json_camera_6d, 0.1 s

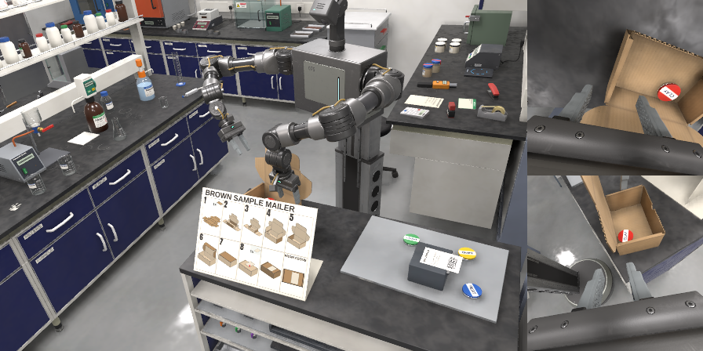R -87 -111 1888, 54 84 -7, -73 42 -54, 36. L 99 85 1683, 22 72 65, -76 -29 58, 69. Base. Camera 1995, -9 -84 -54
{"right": {"position": [-0.087, -0.111, 1.888], "rotation": [0.419, -0.346, -0.840, -0.729, 0.423, -0.538], "gripper": 0.036}, "left": {"position": [0.099, 0.085, 1.683], "rotation": [-0.614, 0.625, -0.482, -0.757, -0.295, 0.583], "gripper": 0.069}, "base": [0.000, 0.000, 0.000]}

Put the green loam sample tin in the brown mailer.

{"right": {"position": [-0.087, -0.110, 1.887], "rotation": [0.419, -0.345, -0.840, -0.729, 0.424, -0.538], "gripper": 0.036}, "left": {"position": [0.130, 0.099, 1.655], "rotation": [-0.590, 0.633, -0.501, -0.777, -0.276, 0.566], "gripper": 0.073}, "base": [0.000, 0.000, 0.000]}
